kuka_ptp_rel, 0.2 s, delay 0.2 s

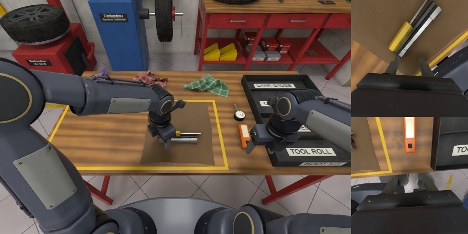R joints 12 -7 7 124 -22 63 6, 297 -283 115, 0 0 -100, 0 -100 0, 66. L joints -26 28 6 112 -25 54 -6, 369 48 60, 0 0 -100, -82 -57 0, 54. Torso joints 430. Base. Head 0 52. Camera 47 -1 617, 61 0 -79, 0 -100 0

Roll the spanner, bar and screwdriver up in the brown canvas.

R: PTP_REL {A1 -2.40, A2 2.08, A3 2.90, A4 1.21, A5 0.09, A6 -1.34, A7 6.07}
R: GRIP(52.1)
L: PTP_REL {A1 -0.92, A2 -1.87, A3 -1.74, A4 2.50, A5 0.60, A6 -1.01, A7 6.91}
L: GRIP(47.2)
